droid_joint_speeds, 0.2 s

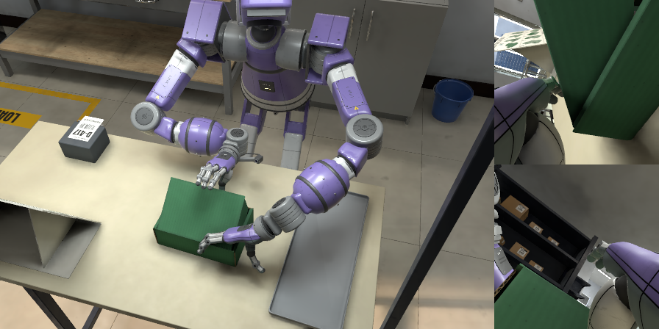R joints 85 28 -93 120 -46 -97 90, 538 -20 963, 88 -5 -47, 47 -3 88, 96, tips 15 -36 106, 21 129 107, 4 130 108, -13 131 104. L joints 110 33 -98 69 125 -33 -92, 663 62 863, 51 -13 -85, 9 99 -9, 96, tips 15 36 107, 23 -130 107, 4 -130 108, -12 -131 105. Torso joints 390. Base. Camera 1225 287 1916, -64 -20 -74, -28 96 -2

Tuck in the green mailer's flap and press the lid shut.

[0.00, 0.00, 0.00, 0.00, 0.00, 0.00, 0.00, 0.00, 0.000, 0.000, 0.000, 0.000, 0.000, 0.000, 0.000, 0.000, 0.000, 0.000, 0.000, 0.000, 0.34, 0.28, -0.32, 0.62, -0.09, 0.22, 0.40, 0.00, 0.000, 0.000, 0.000, 0.000, 0.000, 0.000, 0.000, 0.000, 0.000, 0.000, 0.000, 0.000, -0.002, 0.000, 0.000, 0.00]
